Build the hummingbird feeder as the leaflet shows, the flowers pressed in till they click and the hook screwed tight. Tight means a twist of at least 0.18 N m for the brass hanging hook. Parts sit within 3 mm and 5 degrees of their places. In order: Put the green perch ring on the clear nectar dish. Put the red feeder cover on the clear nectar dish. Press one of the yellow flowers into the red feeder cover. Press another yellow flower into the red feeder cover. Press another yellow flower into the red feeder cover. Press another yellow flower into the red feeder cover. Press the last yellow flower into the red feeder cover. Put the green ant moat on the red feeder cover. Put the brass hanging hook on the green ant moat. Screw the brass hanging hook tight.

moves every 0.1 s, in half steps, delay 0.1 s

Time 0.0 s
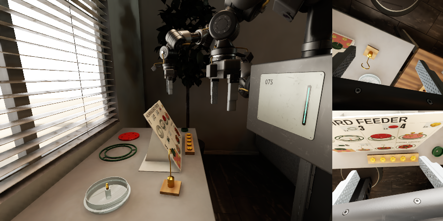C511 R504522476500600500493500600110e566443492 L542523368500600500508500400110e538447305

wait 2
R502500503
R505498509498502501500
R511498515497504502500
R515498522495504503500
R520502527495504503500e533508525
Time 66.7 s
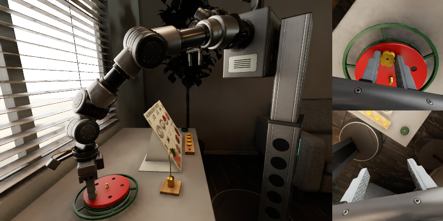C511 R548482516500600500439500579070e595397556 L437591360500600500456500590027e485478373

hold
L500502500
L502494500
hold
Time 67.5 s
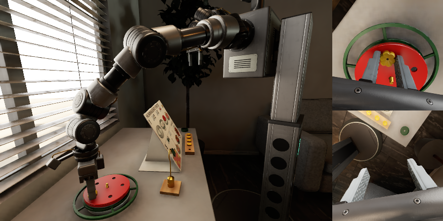C511 R548482516500600500439500579070e595397556 L438590360499600500456500590027e485477372

hold
hold
L500496500
hold
hold
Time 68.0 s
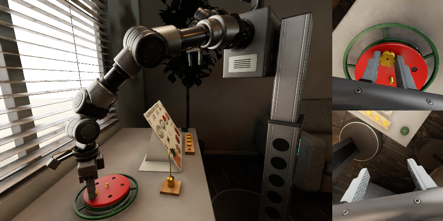C511 R548482516500600500439500579070e595397556 L438590360500600500456500590027e485477372

hold
L500504500
L500506500
hold
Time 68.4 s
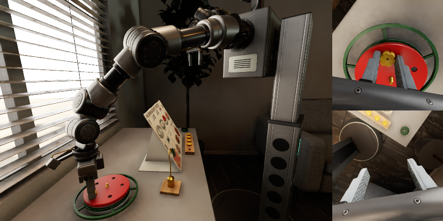C511 R548482516500600500439500579070e595397556 L437591360500600500456500590027e485477373

hold
hold
L502500500500500500515
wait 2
L500500500
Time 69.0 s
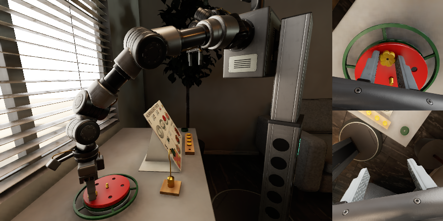C511 R548482516500600500439500579070e595397556 L438591360500600500456500590038e485478373

hold
hold
L502484502
L501458504
L504432517
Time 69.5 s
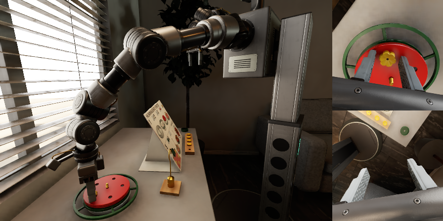C511 R548482516500600500439500579070e595397556 L438590360500600500456500590042e485477373

L511420541
L519418563
L524418579
L524418585
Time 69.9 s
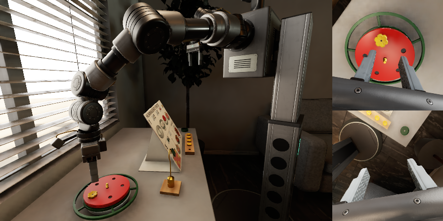C511 R548482516500600500439500579070e595397556 L439576367499600500456500590042e489466364

L526418588
L526418588
L526418588
L526420588
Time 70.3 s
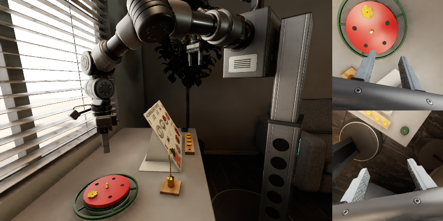C511 R548482516500600500439500579070e595397556 L444560384499600500456500590042e492461359

L526420586
L526430579
L523446564
L519458553
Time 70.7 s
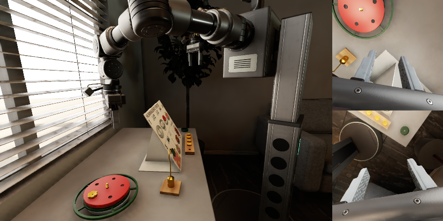C511 R548482516500600500439500579070e595397555 L449544400499600500456500590042e491459360

L518462549
Re502500500 L526458561e482470527
L537452576e478454534
L548446588e476442544
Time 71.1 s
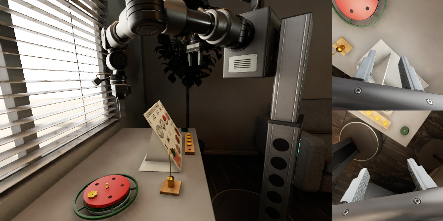C511 R548482516500600500439500579070e595397555 L454536412499600500456500590042e487454366

L559450595
L565464594
L569472597e469462565
L572486593e469462575
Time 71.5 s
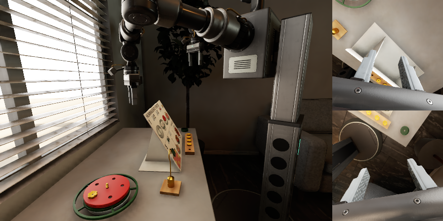C511 R548482516500600500439500579070e596397555 L463527429499600500456500590042e483447373

L576494592e471466578
L582500594e472472592
L582502592e475474597
L584506592e477478607
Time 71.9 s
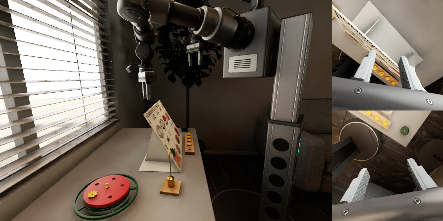C511 R548482516500600500439500579070e595397555 L479525449499600499456500590042e476438394

L585512590e481486617
L584524586e484496619
L587538580e491508627
L588556564e494526622
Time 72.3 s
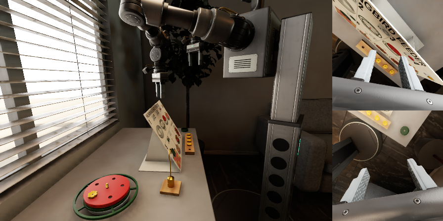C511 R548482516500600500439500579070e595397555 L493527464499600499456500590042e474436412

L584572545e497546608
L575586521e499568588
L567600502
L558606488
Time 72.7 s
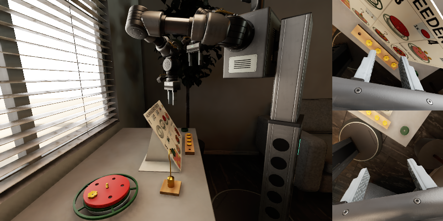C511 R548482516500600500439500579070e595397555 L509540473499600499456500590042e473444434

L551612480
L546612477
L546612477
L544606477
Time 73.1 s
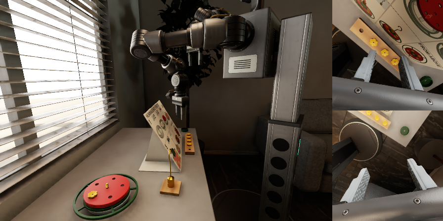C511 R548482516500600500439500579070e595397555 L520562470500600499456500590042e474464443

L544600477
L537588479
L532570484
L521546490
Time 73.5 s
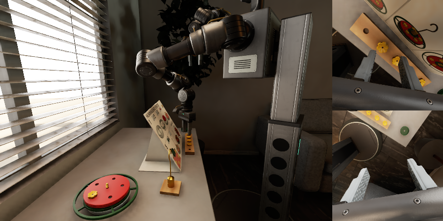C511 R548482516500600500439500579070e596397555 L528582466500600499456500590042e478485445

L510520494
hold
hold
hold
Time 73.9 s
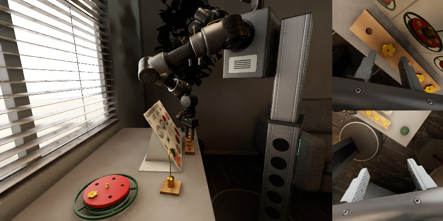C511 R548482516500600500439500579070e595397555 L531588465499600500456500590042e480490444

L500514502
L502530502500500498500
L500538502
L498534502
